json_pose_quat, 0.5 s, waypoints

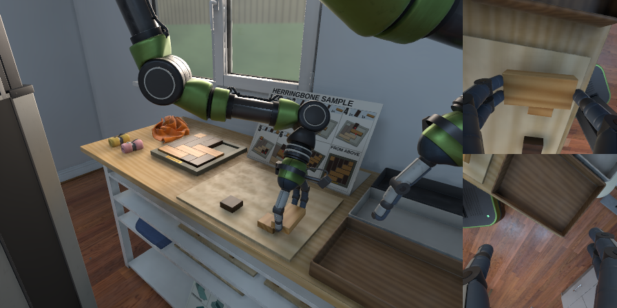R 660 -70 1012, 0 0 -100, 100 0 0, 126, tips 0 -75 146, 12 74 147, -12 74 147. L 488 145 844, 0 1 -100, -55 -84 -1, 90, tips 0 53 145, 12 -55 147, -12 -55 147. Base. Camera 384 -430 1269, -6 91 -42, 100 6 -1
{"right": {"position": [0.660, -0.070, 1.012], "rotation": [0.001, -0.707, -0.707, 0.002], "gripper": 0.126, "thumb": [0.000, -0.075, 0.146], "index": [0.012, 0.074, 0.147], "middle": [-0.012, 0.074, 0.147]}, "left": {"position": [0.488, 0.145, 0.844], "rotation": [0.003, -0.958, 0.287, -0.001], "gripper": 0.090, "thumb": [0.000, 0.053, 0.145], "index": [0.012, -0.055, 0.147], "middle": [-0.012, -0.055, 0.147]}, "base": [0.000, 0.000, 0.000]}

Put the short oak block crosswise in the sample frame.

{"right": {"position": [0.659, -0.069, 1.012]}, "left": {"position": [0.436, 0.260, 0.846], "rotation": [0.015, -1.000, -0.016, 0.002], "gripper": 0.075, "thumb": [0.000, 0.041, 0.145], "index": [0.012, -0.044, 0.147], "middle": [-0.012, -0.045, 0.148]}}
